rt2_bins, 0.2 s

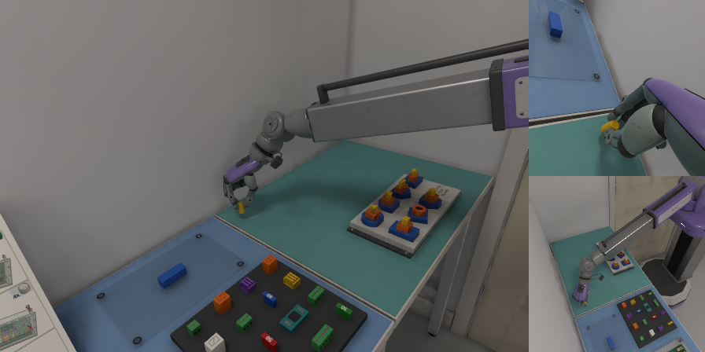R 861 228 793, 0 0 -100, 70 71 0, 7, tips 16 37 122, 23 61 122, 6 58 123, -8 29 70, -17 30 61. Base. Camera 280 704 1272, 63 -62 -47, -72 -69 -6

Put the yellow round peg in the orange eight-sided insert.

0 128 128 129 128 128 128 255 128 129 128 128 127 128 128 128 128 128 128 126 128 128 127 128 128 128
